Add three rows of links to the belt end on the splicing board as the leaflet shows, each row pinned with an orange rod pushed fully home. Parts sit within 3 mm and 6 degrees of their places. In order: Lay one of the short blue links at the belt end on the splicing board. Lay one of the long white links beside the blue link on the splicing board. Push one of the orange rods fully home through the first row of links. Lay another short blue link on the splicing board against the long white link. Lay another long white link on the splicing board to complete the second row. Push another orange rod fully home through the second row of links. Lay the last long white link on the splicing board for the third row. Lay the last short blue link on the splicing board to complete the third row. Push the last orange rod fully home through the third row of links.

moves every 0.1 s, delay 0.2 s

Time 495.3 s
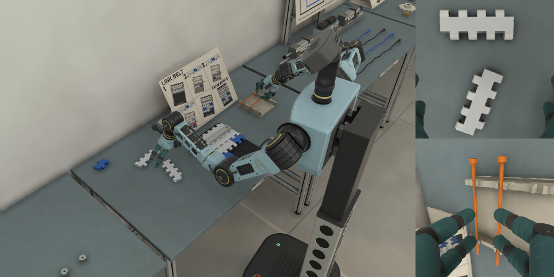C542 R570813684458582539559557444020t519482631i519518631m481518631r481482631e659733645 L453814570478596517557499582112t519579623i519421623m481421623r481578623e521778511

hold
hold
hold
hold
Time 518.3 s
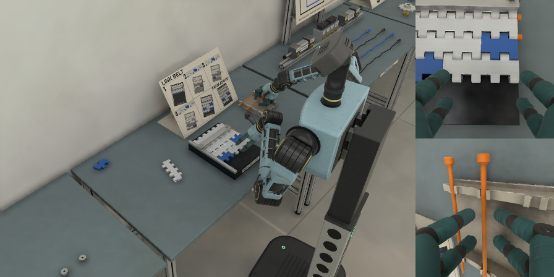C542 R569825685458582539560557444020t519482631i519518631m481518631r481482631e657744643 L544808585464587534568500573079t519548631i519452631m481453631r481548631e557795498

hold
hold
R499500498
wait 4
Rt500506500i500496501m500494500r500505500 L492499502500497500500t500512500i500488500m500488500r500512500
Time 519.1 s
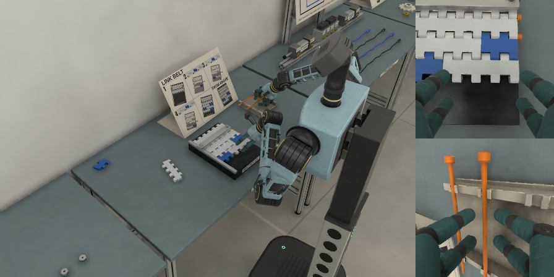C542 R569825685458582539560557444020t519482631i519518631m481518631r481482631e657744643 L544808585464587534568500573079t519548631i519452631m481453631r481548631e557795498

L482499505500493499500t500520498i500476497m500476497r500524497
Rm500494499 L466499509500487497500t500529492i500470492m500470492r500530492
Rt500505500i500495500m500495500r500505500 L454500511500481495500m500477492e490490523
Rt500502499i500497499m500497499r500502499 L444499510500477494500e483487525
Rt500505498i500492497m500492497r500507497 L439499507500475494500r500505497e480486525
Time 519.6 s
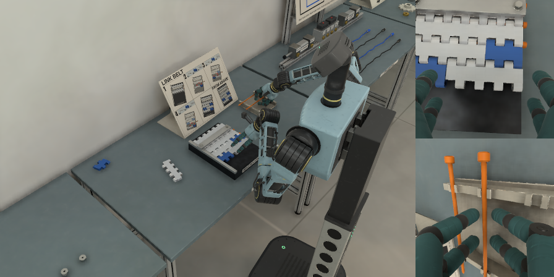C542 R569825685458582539560557444012t519487631i519515631m481513631r481486631e657744643 L540808587463587532563499577112t519567629i519434629m481434629r481567629e557794501

Rt500502499i500497499m500497499r500502499 L437498501500474494500e481485523
Rt500505499i500493498m500493498r500506499 L437499496500474494500e482485521
Rt500505499i500494498m500493498r500506498 L437498491500474494500e482485518
L437499487500474494500e480485516
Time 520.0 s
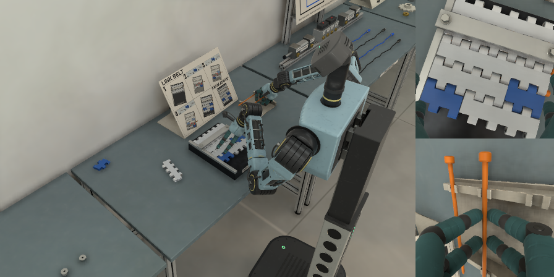C542 R569825685458582539560557444003t519491630i519510630m481509630r481490630e657744643 L521809590462590521541496591112t519579624i519421624m481422623r481579623e552790508

Rm500494497 L437499484500474494500
Rt500503498i500495498r500505498 L437499482500473494500
R501496499i500496498m500495497r500504498 L439499480500473494500
R501492499t500503499m500495498r500504499 L440500479500474494500
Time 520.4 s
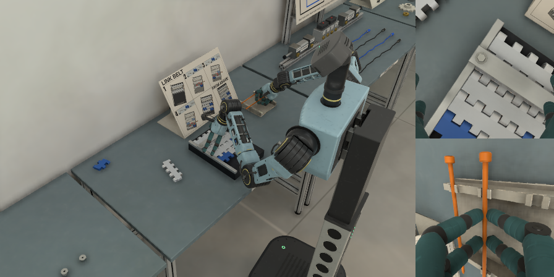C542 R569825685458582539560557444001t519491631i519509630m481508631r481491630e657744643 L501809587464593510514495599112t519579624i519421623m481421623r481579623e546786514

R500487499t500504499i500495498m500494498r500505498 L443502476500474494500
R500483498 L446504473499474494500
R500483498r500506498 L450507470499474495500
R500485498i500494498 L455509467499474495500
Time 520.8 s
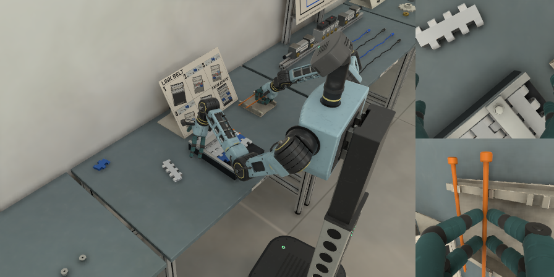C542 R569824685458582539560557444002t519491630i519509630m481508630r481490630e657743643 L482809580470595500485495599112t519579624i519421623m481421623r481579623e538779518

L462510467500476495500
Ri500495498r500505498 L469510469500479496500
Rt500503499m500495498 L478509474500484497500
Rt500502499i500496498m500496498r500504498 L485507480500488498500
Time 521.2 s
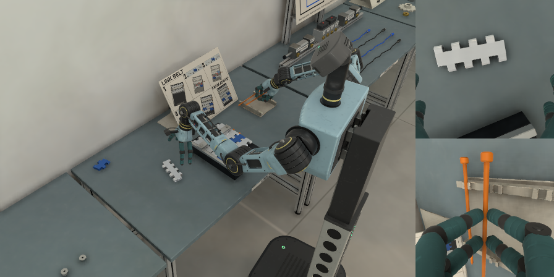C542 R569819685458582539560558444001t519492631i519510630m481508631r481491630e659741643 L468812571478597492458498591112t519579624i519421623m481421623r481579623e530773519

R501499499i500497499 L492504487
Rr500503499 L496501492
Ri500496499r500504499
Rt500503499i500494498m500494498r500505498
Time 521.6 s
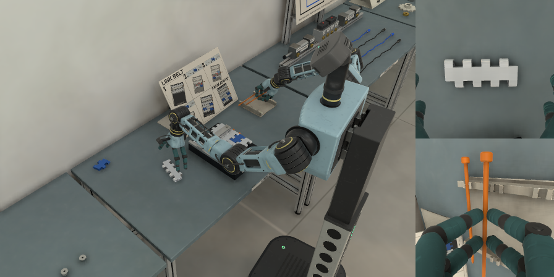C542 R569819685458582539560557444002t519491631i519510630m481509630r481490630e659741643 L462815564482598489445500583112t519579624i519421623m481421623r481579623e527770518

Rt500504498r500506497
hold
R500498497i500495498r500505498
R501494491500500499500t500503499m500494497
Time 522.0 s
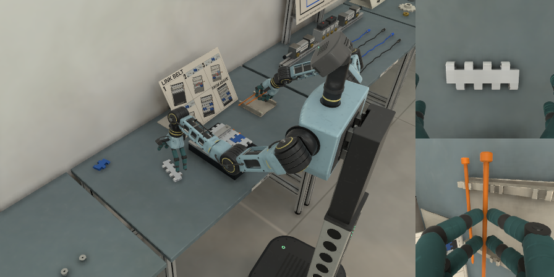C542 R569819685458582539560557444002t519492630i519509630m481508630r481491630e659741643 L461815564483598488444500583112t519579624i519421623m481421623r481579623e527770518

R501489483499500498500i500494497r500505498
R502483468497500496500
R503480455496500495500
R503481443495499493500
